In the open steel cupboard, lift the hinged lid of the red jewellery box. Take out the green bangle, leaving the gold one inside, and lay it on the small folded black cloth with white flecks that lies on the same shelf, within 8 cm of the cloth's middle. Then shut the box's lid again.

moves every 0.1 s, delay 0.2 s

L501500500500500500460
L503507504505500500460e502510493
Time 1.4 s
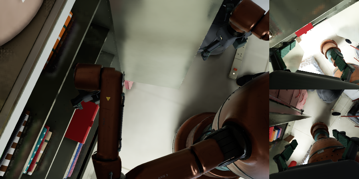C575 R579765362500600500591500541138e653715410 L465774318500600500591500541138e481744238

L506519509513499500460e506527482
L508534516522497499460e512546471
L510547521529494498460e522561458
L508553525532490498460e528571461
R501499500 L505556527530486498460
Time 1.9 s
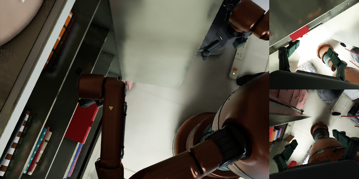C575 R579766362500600500591500541138e653715410 L467782322501599517591492542110e483752233

L499558524526483500460
L492560519520481504460
L488559508514481508460
L486556497509481512460
L487551486506481514460
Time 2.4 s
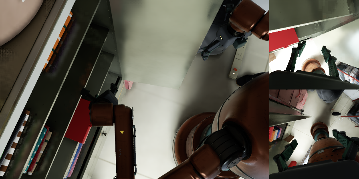C575 R579766362500600500591500541138e653715410 L466807332493585552580473554065e496782219

L488547479504481515460
L491544473502481515460
L492542469501481515467
L495539465501481515500
L498537462500481516500
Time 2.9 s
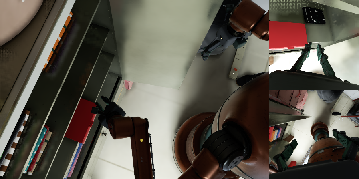C575 R579765362500600500591500541138e653715410 L460828324461576552566483573020e515802210

L500535460499481516500
L502534460498481515500
L504530466498483513500
L505524474498487510500
L504515484498492506500
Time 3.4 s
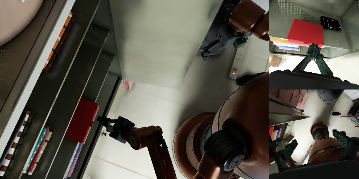C575 R579765362500600500591500541138e653715410 L459844308432564537545495589000e544820208

L502507491499496503500
hold
L500501499
hold
hold
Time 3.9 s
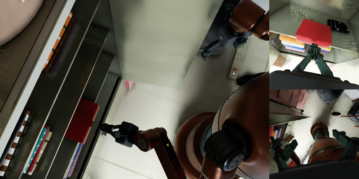C575 R579765362500600500591500541138e653715410 L460849302425559529536500593000e559826211

L499501500500499501500
L495510501501499503500
L491520503502500507500
L487528505503500510500
L485531507504501511500
L483528507504501510500
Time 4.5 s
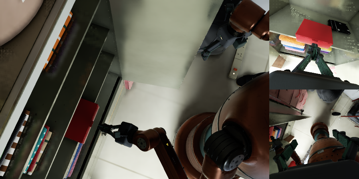C575 R579765362500600500591500541138e653715410 L458852302422556529535500594000e562828213

L483521507503501508500
L483512507502500506500
L486504506e494506510
L491494504
L495484501
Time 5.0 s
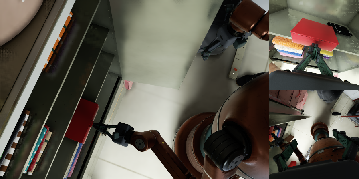C575 R579765362500600500591500541138e653715410 L451863305416544532536500593000e570834223

L498477500
L497473501
L493470503
L487467505
L477464508501500501500e463493497
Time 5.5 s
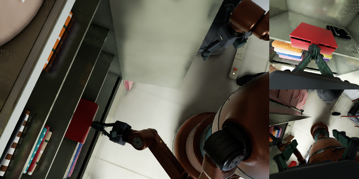C575 R579765362500600500591500541138e653715410 L449857306416543532536500593000e565833221

L468464511501500502500
L459467515501500503500
L454473517501500504500
L452480518502500506500
L452487517502500507500
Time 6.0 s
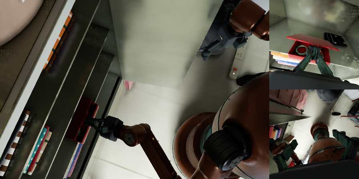C575 R579765361500600500591500541138e653715410 L438842310415541533536500593000e549831222

L455494516503500507500
L459498515503500507500
L465501513502500506500e484504524
L474502509e486502518
L493503502499500499500e492497501
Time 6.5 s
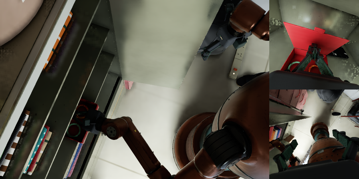C575 R579765362500600500591500541138e653715410 L417837318412532534536500593000e536833234

L513504495498500494528e497493486
L527506490496500488500
L532508489495500484500
L529509490494500482500
L525511492493500481500
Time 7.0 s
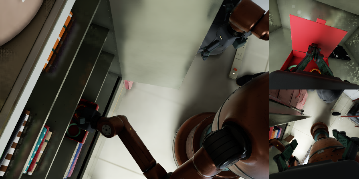C575 R579766362500600500591500541138e653715410 L415838319412535534536500593002e532831233

L522511493493500482500
L520510494493500483500
L516508495495500486500
L511505496496500490500
L507503498498500494500
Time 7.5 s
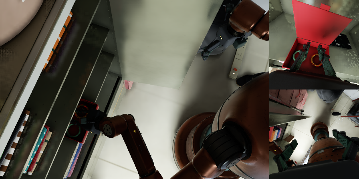C575 R579765362500600500591500541138e653715410 L426843315425559529536500593034e526823225

hold
hold
hold
L500511492499500499500
L500524485499500498500
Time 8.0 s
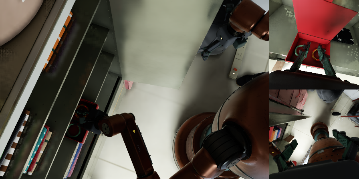C575 R579765362500600500591500541138e653715410 L429844314430567527536500593034e523821225

L499535481499500497500e512500490
L497538483499500497500e511501492
L495537489
L494533496
L495525500
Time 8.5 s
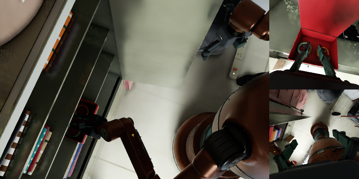C575 R579765361500600500591500541138e653715410 L429854309432569526536500593034e526821222

L497517501
L499509500
hold
L501501500
L501500500500500500466
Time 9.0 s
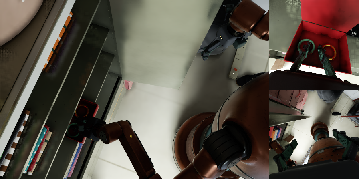C575 R579766362500600500591500541138e653715410 L426865308433570525536501593034e529824224

hold
hold
hold
hold
hold
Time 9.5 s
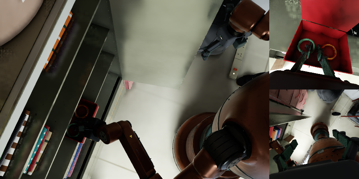C575 R579765362500600500591500541138e653715410 L427865308433570525536501593019e529824224

hold
hold
hold
hold
L500498500
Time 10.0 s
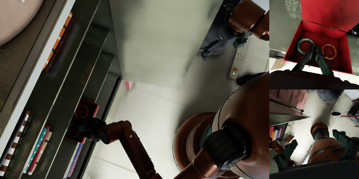C575 R579765362500600500591500541138e653715410 L427865308433570525536501593009e529824224

L501491500
L502481501
L506470501
L508463502
L509463502
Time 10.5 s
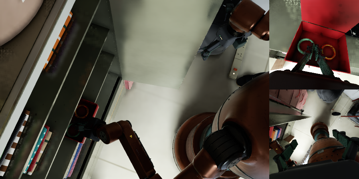C575 R579766362500600500591500541138e653715410 L427863308433570526536500593009e528823223

L509469502e492490493
L506480501
L503489500
hold
hold
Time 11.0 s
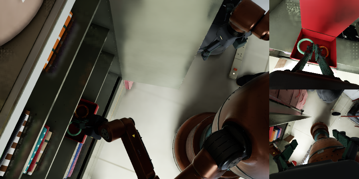C575 R579765362500600500591500541138e653715410 L430849308433570525536501593009e525820220

hold
L503498513501501501500
L505497528501501502500
L508495546501502503500
L508495557501502504500
L508495562502501505500
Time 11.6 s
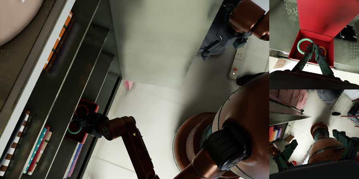C575 R579765361500600500591500541138e653715410 L431848312432569527537500593009e524820223

L507496564503500505500e489518550
L505499565503498506500e491518556
L501502565502496506500e493516562
L495506564502492506500e495515569
L487509561502489506500e496510573
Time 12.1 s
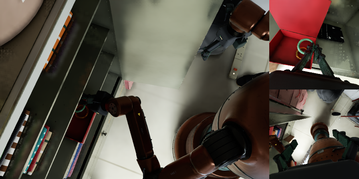C575 R579766361500600500591500541138e653715410 L435846338428563528537500593009e520828243

L478513556502488506500e494504573
L468516551501489505500e491496569
L460516546501493503500
L454515541501498502500
L451511539501504501500
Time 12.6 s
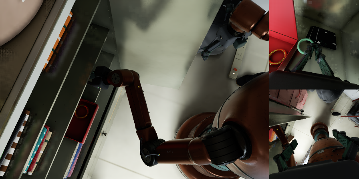C575 R579765362500600500591500541138e653715410 L428851365419556518522501598009e518832275

L450509538501508500500
L453505537501512499500
L458504534500513498500
L468507525500511497500
L478511515499507495500
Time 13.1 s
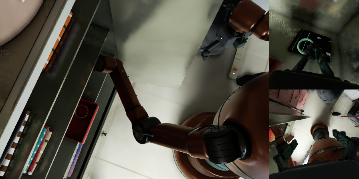C575 R579765362500600500591500541138e653715410 L408856384419555521526501597009e510822296

L487514507499503495500
L491512502499501495500
L495508500
L498504500499500498521
hold
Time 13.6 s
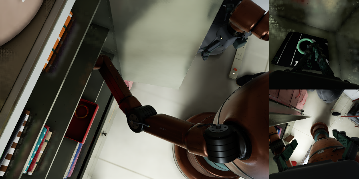C575 R579765362500600500591500541138e653715410 L398860392425560528535500594009e505814306

L500501499500500500500
hold
hold
hold
L500499500
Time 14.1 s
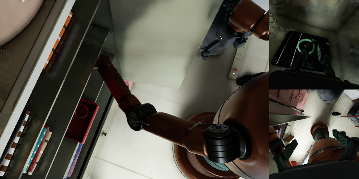C575 R579766362500600500591500541138e653715410 L398861391426561528535500594030e505813307

L501494500501500503500
L503488499502500505500
L506484496503499508500
L508483493503497509500e504512481
L510486487503494510500e507515482
L511487483503491510500e509515483
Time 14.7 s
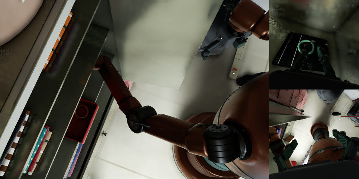C575 R579766362500600500591500541138e653715410 L399858391423557529535500594030e505815304

L512487477503489510500
L511485475502489510500
L508486477502490509500
L505489481501493507500
L503494488501495505500
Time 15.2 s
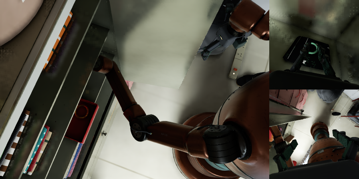C575 R579766362500600500591500541138e653715410 L403852383413544521523500597030e509822296

L501497494
L501499498500499501500
hold
hold
hold
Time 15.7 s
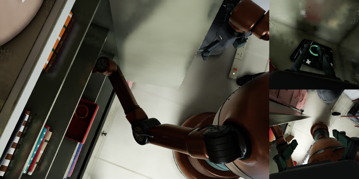C575 R579765362500600500591500541138e653715410 L404849378409538515516500599030e511824293

L501492491500497503470
L502485481501493506500
L506476468501489511500
L509470459500486513500
L507467453500485515500
L503468451500485514500
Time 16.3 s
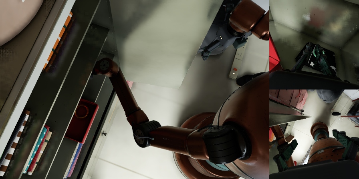C575 R579765362500600500591500541138e653715410 L405844371405530507508500600011e512825291

L500477454499488511500e499502480
L502486461499492506500e500502478
L513497470500496501500e506506476
L524503478500498498500
L533507484501499494500
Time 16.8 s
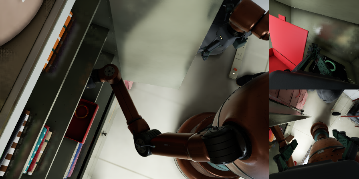C575 R579765362500600500591500541138e653715410 L406834351402516491491500600000e513828281

L536508486501499491500
L535507487501500489500
L534507488501502488500
L533505488501503487500
L533505488501504487500e515508482
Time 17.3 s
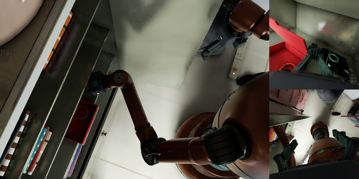C575 R579766362500600500591500541138e653715410 L420837344404527491490500600000e520833273

L529505488501504488500e512506482
L526506487501504488500
L521507486501505488500
L518507486500505487500
L516510486500505488500
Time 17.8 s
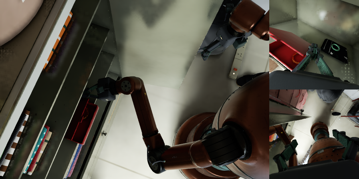C575 R579766362500600500591500541138e653715410 L433839338411545498497500600000e526836264

L515514487500506488500
L513519488500506489500
L512522489499506490500
L509521491499504493500
L507519494500503496500e506500488
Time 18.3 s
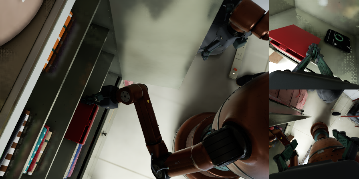C575 R579765362500600500591500541138e653715410 L440846332420560505506500600000e530837256

L504513497500501498500e503499492
L502505498
L504492499
L508481497500500500540
L515473493500501502540
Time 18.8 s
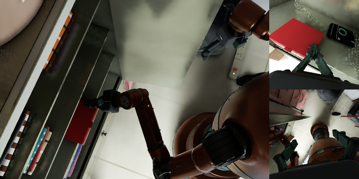C575 R579765362500600500591500541138e653715410 L442852330424564507510500600000e532837252

L522472489500503504540
L530479483501505507540
L535488479501506509540e530498457
L532495480501506509540e532496456
L526497484501505507540e527495464
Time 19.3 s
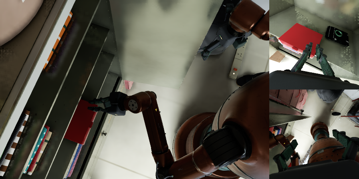C575 R579766362500600500591500541138e653715410 L451842325421560511514500599022e535837247

L515498490501503504540e517496478
L507500496500501502540
L501500499500500501540
L500500500500500500540
L500500499500500500540
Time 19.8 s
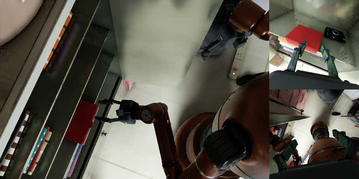C575 R579765362500600500591500541138e653715410 L459841320417553516519500598067e545836233

L500499499500500500540
L500500500500500500540
L500500500500500500540
hold
hold
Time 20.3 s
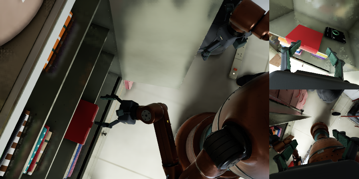C575 R579765362500600500591500541138e653715410 L459841320417553516519500598111e545836233

hold
hold
hold
hold
hold
